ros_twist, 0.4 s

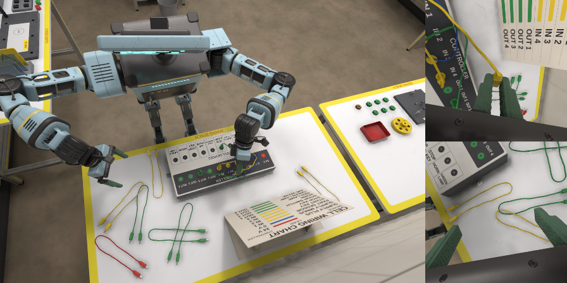R 473 -271 213, 15 45 -88, 95 -31 0, 110. L 602 171 207, 44 -17 -88, 81 -35 47, 12. Base. Camera 855 -84 1056, -42 20 -88, 31 95 7

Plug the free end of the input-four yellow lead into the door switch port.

right_twist: {linear: {x: 0.000, y: 0.000, z: 0.000}, angular: {x: 0.00, y: 0.00, z: 0.00}}
right_gripper: {position: 0.110}
left_twist: {linear: {x: -0.038, y: -0.017, z: 0.019}, angular: {x: 0.43, y: -0.22, z: -0.44}}
left_gripper: {position: 0.000}
cmd_vel: {linear: {x: 0.000, y: 0.000}, angular: {z: 0.000}}
